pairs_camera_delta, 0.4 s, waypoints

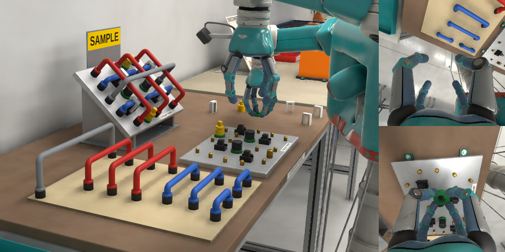R 199 -40 1588, -2 96 27, 29 27 -92, 25, tips 0 -20 123, 19 0 122, 0 18 122, -19 0 123. L 110 -60 1041, -3 96 28, -71 -22 67, 70, tips 0 42 123, 41 0 123, 0 -42 123, -41 0 123. Base. Camera 477, 3 -96 -27

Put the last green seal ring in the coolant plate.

R: position x=+11 y=+48 z=-154 rotation rx=+0.0 ry=-2.9 rz=-0.4 grip=-15 thumb thumb_x=+0 thumb_y=+9 thumb_z=-4 index index_x=-13 index_y=+0 index_z=-6 middle middle_x=+0 middle_y=-15 middle_z=-7 ring ring_x=+15 ring_y=+0 ring_z=-7 | L: position x=+0 y=+0 z=+0 grip=-1 thumb thumb_x=+0 thumb_y=-1 thumb_z=+0 index index_x=+1 index_y=+0 index_z=+0 middle middle_x=+0 middle_y=-1 middle_z=+0 ring ring_x=-1 ring_y=+0 ring_z=+0 | base forward=+0 left=+0 turn_left=+0.0
